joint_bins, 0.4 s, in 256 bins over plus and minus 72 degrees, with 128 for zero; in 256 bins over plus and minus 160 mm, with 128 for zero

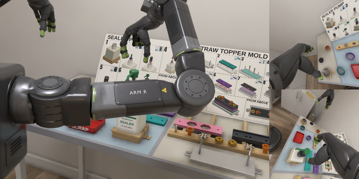R joints 111 84 -56 98 122 -103 -26, 359 -410 290, 0 0 -100, 57 82 0, 65, tips 15 7 125, 23 87 126, 6 87 125, -10 40 66, -21 39 60. L joints 117 -3 -58 76 60 -115 67, 498 -81 331, 0 0 -100, -100 0 0, 96, tips 15 12 123, 21 -106 124, 4 -106 125, -13 -107 122, -28 -104 102. Torso joints 180. Camera -523 -413 516, 93 0 -36, 2 -100 5

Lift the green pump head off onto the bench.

125 132 127 132 129 132 126 147 128 132 128 128 126 128 128 126 128 128 128 128 128 128 128 128 128 128 128 128 128 128 255 128 128 128 128 128 128 128 128 128 128 128 128 128 128 128 128
